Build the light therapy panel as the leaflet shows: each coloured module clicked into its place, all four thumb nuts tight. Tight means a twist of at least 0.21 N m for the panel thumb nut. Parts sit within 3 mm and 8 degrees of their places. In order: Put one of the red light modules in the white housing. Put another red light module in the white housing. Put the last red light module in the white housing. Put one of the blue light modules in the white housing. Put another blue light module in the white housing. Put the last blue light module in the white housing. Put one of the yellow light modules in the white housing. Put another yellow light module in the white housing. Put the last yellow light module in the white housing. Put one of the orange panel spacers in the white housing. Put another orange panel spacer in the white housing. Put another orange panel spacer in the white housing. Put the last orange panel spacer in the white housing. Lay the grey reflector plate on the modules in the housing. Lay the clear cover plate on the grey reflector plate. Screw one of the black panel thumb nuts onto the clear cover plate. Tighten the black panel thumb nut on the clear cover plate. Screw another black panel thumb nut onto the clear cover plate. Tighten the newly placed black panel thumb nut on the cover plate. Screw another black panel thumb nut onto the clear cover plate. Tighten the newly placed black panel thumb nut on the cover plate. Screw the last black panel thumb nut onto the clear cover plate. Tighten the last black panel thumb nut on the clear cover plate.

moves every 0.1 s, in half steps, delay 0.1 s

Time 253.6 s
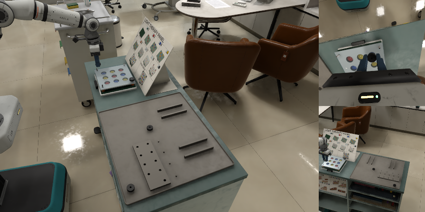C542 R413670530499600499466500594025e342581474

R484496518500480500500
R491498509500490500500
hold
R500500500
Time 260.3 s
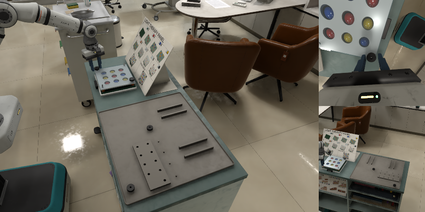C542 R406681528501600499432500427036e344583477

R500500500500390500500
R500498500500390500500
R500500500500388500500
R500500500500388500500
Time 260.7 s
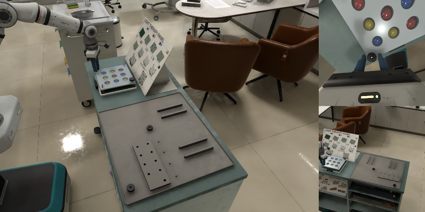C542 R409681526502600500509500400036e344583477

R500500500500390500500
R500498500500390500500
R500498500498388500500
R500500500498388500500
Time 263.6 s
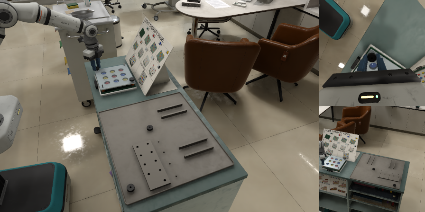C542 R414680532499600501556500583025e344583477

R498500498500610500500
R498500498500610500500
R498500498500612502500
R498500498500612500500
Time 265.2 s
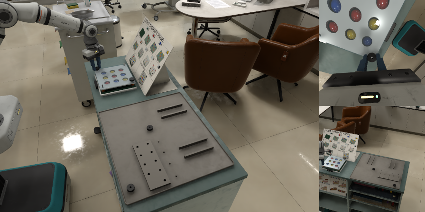C542 R407680528501600499428500430025e344583477

R500500500500612500500
R500500500500612500500
R498500500500612500500
R498500502500612500500
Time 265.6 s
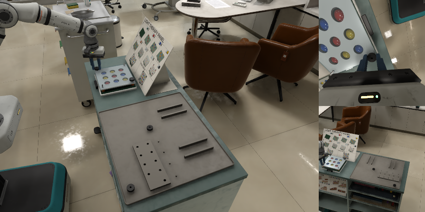C542 R407680532500600498400500506025e344584478

R498500502500586500500
R498500502500540500500
R498500502500510500500
hold
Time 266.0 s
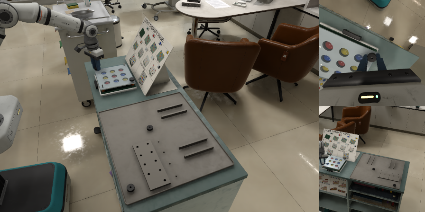C542 R408680533499600499421500561025e344584478

hold
R498500502500500500515
R498500502500500498511
hold
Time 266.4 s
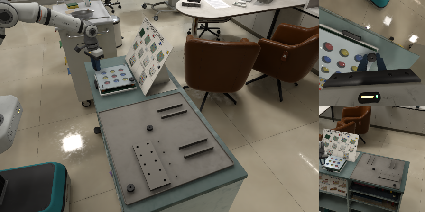C542 R408680533499600499422500563026e344584478

R500498500500498500500
hold
hold
R498500500500474500500
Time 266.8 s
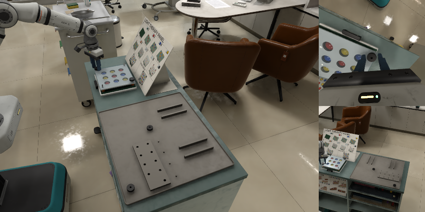C542 R408680534499600499421500562036e344583477

R498500500500430500500
R500500500500400500500
R500500498500390500500
R500500498500390500500
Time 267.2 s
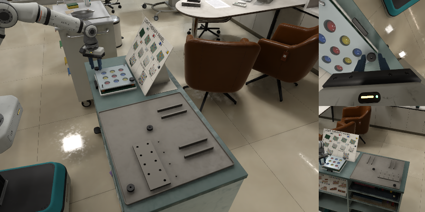C542 R406680532500600499400500501036e344583477

R500498500500390500500
R500498500500388500500
R500500500500388500500
R500500500500390500500
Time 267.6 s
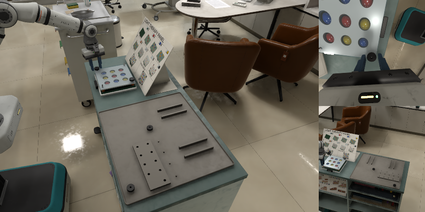C542 R406680528501600499425500434036e344583477

R500500500500390500500
R500498500500388500500
R502498498500388500500
R502500498500390500500
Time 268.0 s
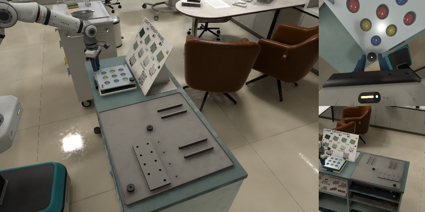C542 R409680526501600500499500400036e344583477

R500502500500390500500
R498500502500388500500
R498498502500388500500
R500500500500390500500
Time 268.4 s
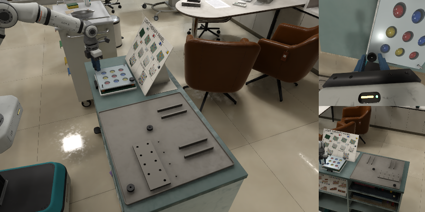C542 R412680526501600501573500432036e344583477

R500500500500390500500
R500500500500388500500
R498498500500388498500
R500498500500390498500
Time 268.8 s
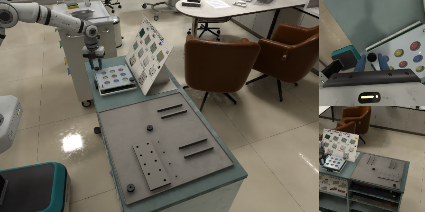C542 R414680529500600502600500509036e344584477

R500498498500390500500
R500500498500388500500
R500502498500388500500
R498500500500390500500
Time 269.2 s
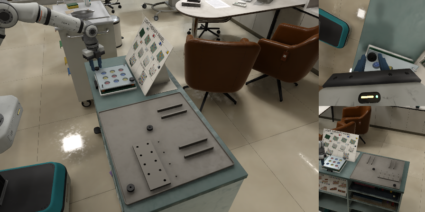C542 R414680532499600501560500580036e344583477

R500500500500390500500
R500498500500414500500
R500498500500458500500
hold
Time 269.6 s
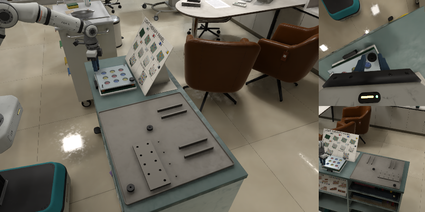C542 R411680534498600500495500600036e344584477

hold
R500500500500500500464
hold
hold
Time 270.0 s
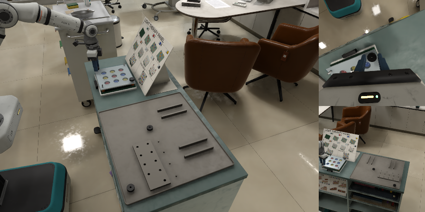C542 R411680534498600500493500600030e344584478

hold
R500500500500508500500
R498500500500548500500
R498500500500588500500
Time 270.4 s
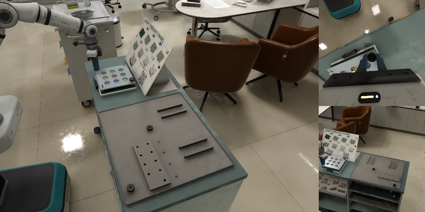C542 R412680534498600500500500600026e344584478

R498500500500606500500
R498500500500610500500
R498500500500612500500
R498500500500612500500
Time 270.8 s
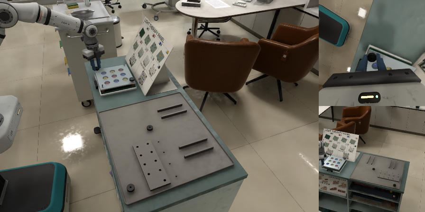C542 R414680531499600501578500562025e344583477

R498500500500612500500
R498498500500612500500
R498498500500610500500
R498500500500610500500
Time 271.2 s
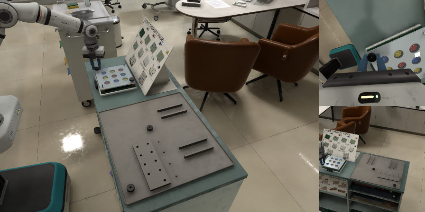C542 R414680528500600501600500493025e344583477

R498500500500612500500
R498500500500612500500
R498500500500610500500
R498500500500610500500
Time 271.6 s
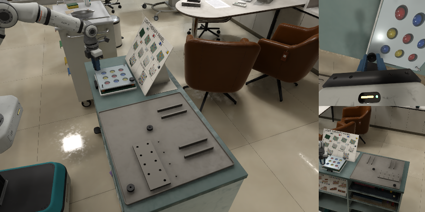C542 R412680526502600501562500421025e344583477

R496500500500612500500
R496500500500612500500
R496500502502610500500
R496500502502610500500
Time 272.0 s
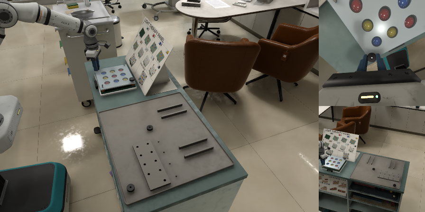C542 R409680526502600499483499401025e344583477

R496500502502612500500
R496500500502612500500
R496500500502610500500
R496500500502610500500
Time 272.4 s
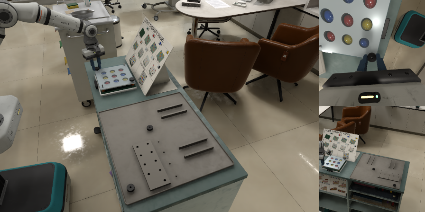C542 R406680529501600498415500447025e344583477

R494500501500612500500
R494500501500612500500
R496500500500610500500
R496502500500602500500
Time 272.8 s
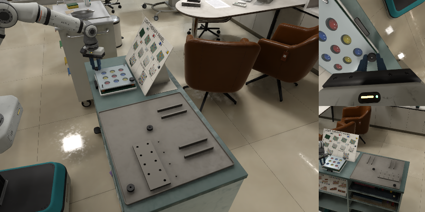C542 R407680532500600498404500527025e344583477

R496500500500566500500
hold
hold
hold
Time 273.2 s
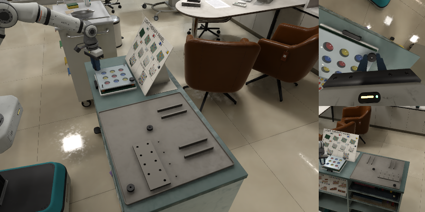C542 R408680533500600499422500562025e344583477

R496500500500500502515
R496500500500500502511
hold
R498500500500498500500
hold
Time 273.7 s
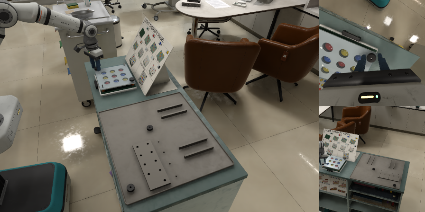C542 R408680533499600499422500562036e344583478

hold
R500500500500474500500
R498498500500430500500
R498498500500400500500
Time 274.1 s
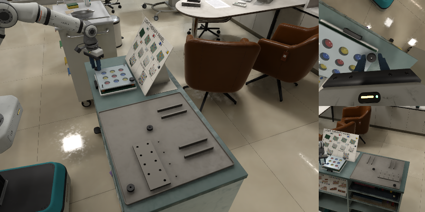C542 R407681533499600498413500550036e344583478

R500498500500390500500
R502500500500390500500
R502500500500390500500
R500500500500388502500
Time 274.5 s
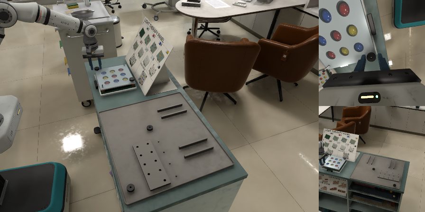C542 R406680530501600499408500461036e344583477

R500500500500388502500
R500500500500390500500
R500500500500390500500
R500500500500388500500
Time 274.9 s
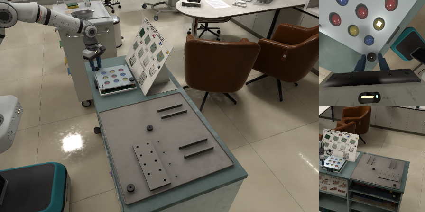C542 R407680527501600499458500409036e344583477

R500500500500388500500
R498500500500390500500
R498498500500390500500
R500498500500388500500
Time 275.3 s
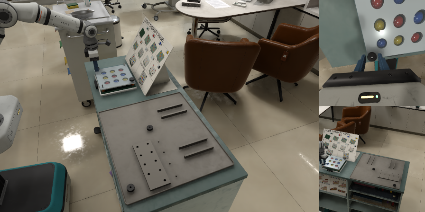C542 R411680526501600501549500413036e344583477

R500498500500388500500
R500500500500390500500
R500500500500390500500
R500500500500388500500
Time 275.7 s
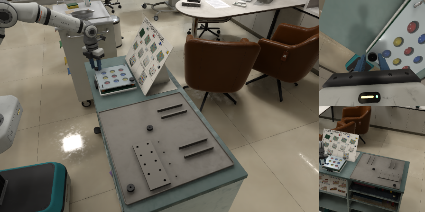C542 R413680527500600501595500467036e344583477

R500500500500388500500
R500500500500390500500
R500500500500390500500
R500500500500388500500
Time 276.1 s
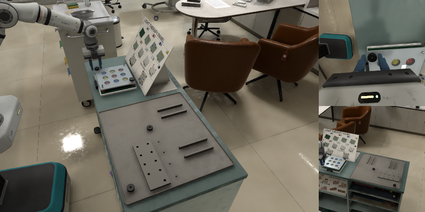C542 R414680531499600501588500548036e344584477

R500500500500388500500
R500500500500390500500
R500500500502390500500
R498498500502414500500
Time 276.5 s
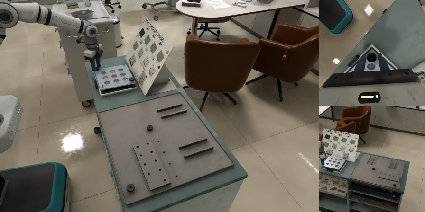C542 R412681534498600500523500597036e344584478

R500498498500458498500
hold
R500500500500500500500
hold
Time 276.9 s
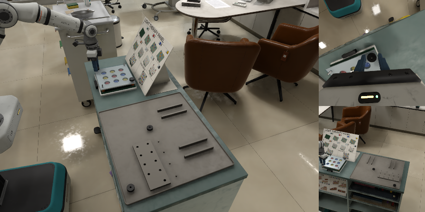C542 R411680534499600500494500600036e344583478

R500500500500500500464
hold
hold
hold
hold
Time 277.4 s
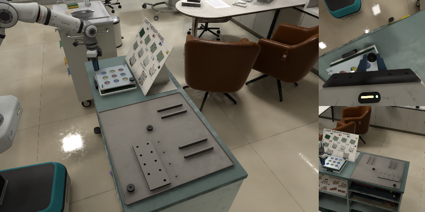C542 R411680534499600500493500600026e344584478

hold
R500500500500526500500
R500500500500570500500
R500498502500600500500
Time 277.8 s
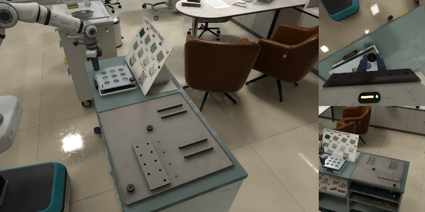C542 R412681534499600500508500600026e344584478

R500498502500610500500
R502498502500610500500
R502498500500610500500
R502498500500612500500
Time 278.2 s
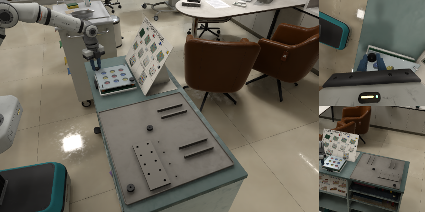C542 R414681532499600501578500562025e344584478

R502498500500612500500
R502498500500612500500
R502500500500612500500
R502500500500610500500
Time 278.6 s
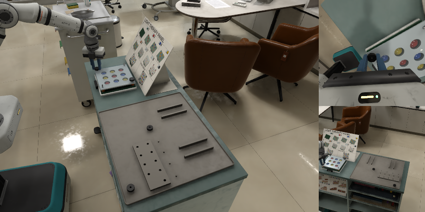C542 R414681528500600501599500483025e344584478

R500500500500610500500
R500500498500612500500
R500500498500612500500
R500500498500610500500
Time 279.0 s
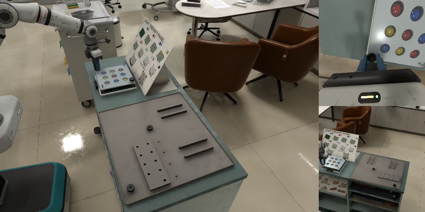C542 R411681526501600501544500410025e344584477

R500500498500610500500
R500500498500612500500
R498500498500612500500
R498498498500610500500
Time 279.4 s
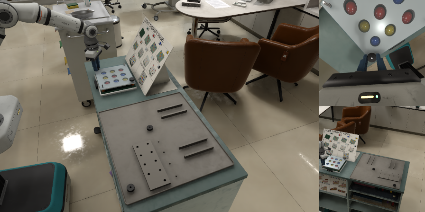C542 R408681527501600500463500407025e344583477

R498498498500610500500
R498498498500612500500
R498498498500612500500
R498498498500610500500
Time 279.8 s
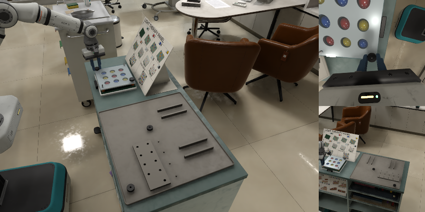C542 R406681530500600499406500465025e344583477

R498498500500610500500
R498498500500612500500
R498498500500612500500
R498498500500586500500
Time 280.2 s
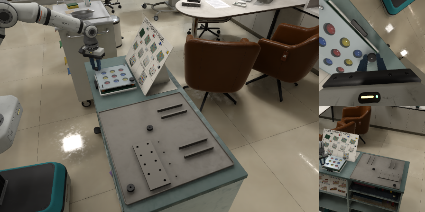C542 R407681532500600499407500537025e344583477

R498498500500542500500
hold
hold
R500498500500500500515
R500498500500500500511
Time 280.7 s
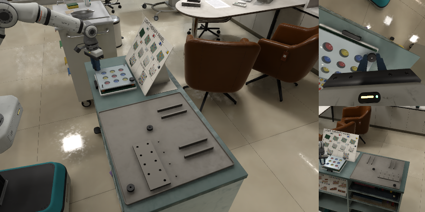C542 R408681533499600499422500562025e344583477

hold
hold
R500500500500492500500
R500500500500456500500
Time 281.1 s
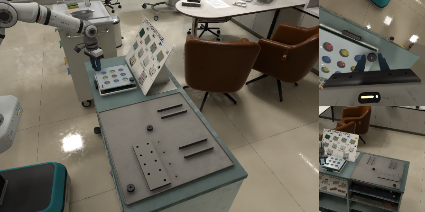C542 R408680533499600499421500562036e344583477

R500500500500418500500
R500500500500400500500
R500500500500396500500
R500500500500394500500
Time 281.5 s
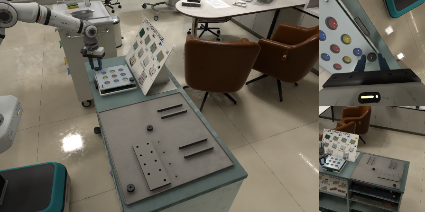C542 R406681532500600499400500506036e344583477

R500500500500396500500
R500500498500396500500
R500500498500396500500
R500500500500396500500
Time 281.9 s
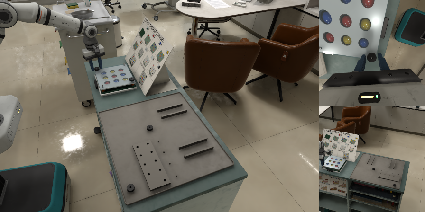C542 R407681528501600499433500426036e344583477

R498498500500396500500
R498498500500396500500
R500498500500396500500
R500500500500396500500
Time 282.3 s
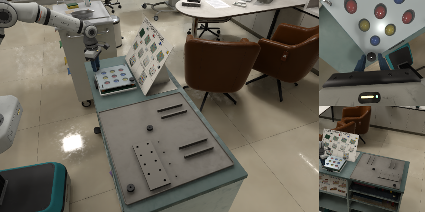C542 R408681526501600500495500400036e344583477

R500500500500396500500
R500500500500396500500
R500500500500396500500
R500500500500396498500
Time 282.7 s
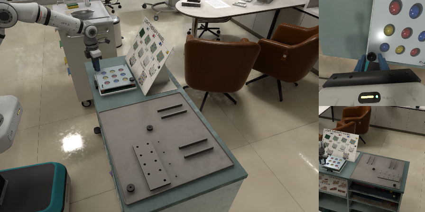C542 R412681526501600501567500426036e344583477

R500498500500396498500
R498498500500396500500
R500500500500404500500
R500502500500440500500
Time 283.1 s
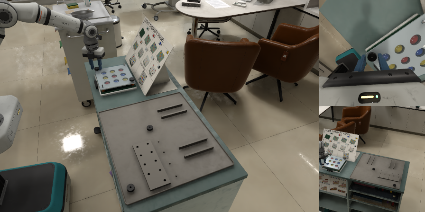C542 R414681528500600502600500494036e344583477

R500500500500478500500
hold
hold
R500500500500500500464
hold
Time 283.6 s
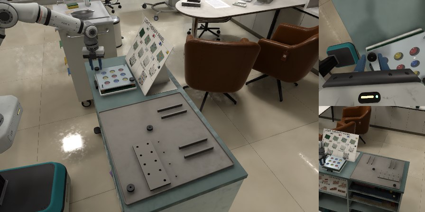C542 R414681529500600502599500512036e344584477

hold
hold
hold
hold
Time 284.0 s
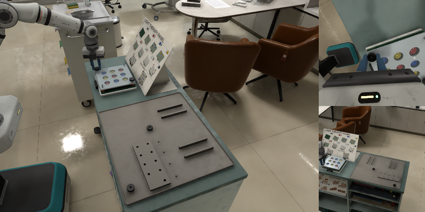C542 R414681529500600502599500512025e344584477

R498500500500508500500
R500500500500544500500
R500500500498582500500
R498500500498600500500
